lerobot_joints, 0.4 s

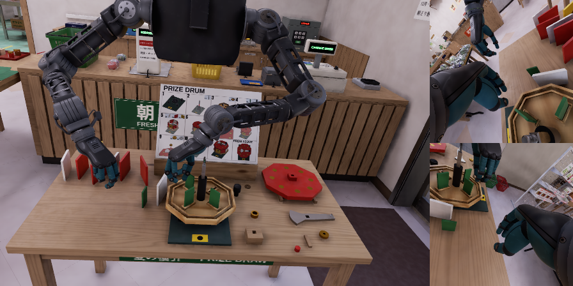R joints 13 52 -31 105 68 -54 -29, 478 -247 972, -1 0 -100, 60 80 -1, 21, tips 15 29 124, 23 64 125, 6 65 125, -10 40 66. L joints 47 31 -77 102 52 -48 -9, 449 -27 978, 10 0 -99, -27 96 -2, 14, tips 15 -33 124, 24 -62 125, 6 -62 125, -10 -40 66. Torso joints 528. Base. Camera 1208 -11 1516, -88 9 -47, 5 99 10
{"right_j1.pos": 13.4, "right_j2.pos": 52.4, "right_j3.pos": -31.2, "right_j4.pos": 104.5, "right_j5.pos": 68.2, "right_j6.pos": -54.2, "right_j7.pos": -28.9, "right_grip.pos": 22, "right_thumb_x.pos": 15.1, "right_thumb_y.pos": 28.8, "right_thumb_z.pos": 123.9, "right_index_x.pos": 23.3, "right_index_y.pos": 64.3, "right_index_z.pos": 125.1, "right_middle_x.pos": 6.3, "right_middle_y.pos": 65.2, "right_middle_z.pos": 125.5, "right_ring_x.pos": -9.8, "right_ring_y.pos": 40.3, "right_ring_z.pos": 66.1, "left_j1.pos": 47.2, "left_j2.pos": 31.2, "left_j3.pos": -77.0, "left_j4.pos": 102.2, "left_j5.pos": 52.3, "left_j6.pos": -48.4, "left_j7.pos": -8.5, "left_grip.pos": 15, "left_thumb_x.pos": 15.1, "left_thumb_y.pos": -32.8, "left_thumb_z.pos": 124.0, "left_index_x.pos": 23.7, "left_index_y.pos": -62.3, "left_index_z.pos": 125.5, "left_middle_x.pos": 6.1, "left_middle_y.pos": -61.9, "left_middle_z.pos": 124.9, "left_ring_x.pos": -9.8, "left_ring_y.pos": -40.1, "left_ring_z.pos": 65.6, "t1.pos": 528.2, "forward.pos": 0.0, "left.pos": 0.0, "turn_left.pos": 0.0}

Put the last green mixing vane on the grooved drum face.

{"right_j1.pos": 13.3, "right_j2.pos": 52.5, "right_j3.pos": -31.2, "right_j4.pos": 104.5, "right_j5.pos": 68.3, "right_j6.pos": -54.1, "right_j7.pos": -28.9, "right_grip.pos": 22, "right_thumb_x.pos": 15.1, "right_thumb_y.pos": 28.8, "right_thumb_z.pos": 123.9, "right_index_x.pos": 23.4, "right_index_y.pos": 64.2, "right_index_z.pos": 125.3, "right_middle_x.pos": 6.3, "right_middle_y.pos": 65.3, "right_middle_z.pos": 125.4, "right_ring_x.pos": -9.8, "right_ring_y.pos": 40.3, "right_ring_z.pos": 66.2, "left_j1.pos": 49.0, "left_j2.pos": 17.5, "left_j3.pos": -84.0, "left_j4.pos": 93.0, "left_j5.pos": 56.3, "left_j6.pos": -46.7, "left_j7.pos": -25.8, "left_grip.pos": 17, "left_thumb_x.pos": 15.2, "left_thumb_y.pos": -30.8, "left_thumb_z.pos": 124.4, "left_index_x.pos": 23.7, "left_index_y.pos": -61.9, "left_index_z.pos": 125.6, "left_middle_x.pos": 6.1, "left_middle_y.pos": -62.3, "left_middle_z.pos": 125.0, "left_ring_x.pos": -9.8, "left_ring_y.pos": -40.2, "left_ring_z.pos": 65.9, "t1.pos": 528.3, "forward.pos": 0.0, "left.pos": 0.0, "turn_left.pos": 0.0}
